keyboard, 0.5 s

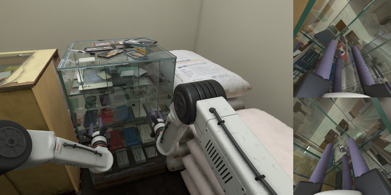R 40 571 752, -24 0 97, 97 0 24, 48. L -261 571 656, -29 0 96, 48 -86 15, 48. Camera 1192, 0 52 85, 100 0 0

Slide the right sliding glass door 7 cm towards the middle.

R> d10 s32 z9 L> d10 s31 z9
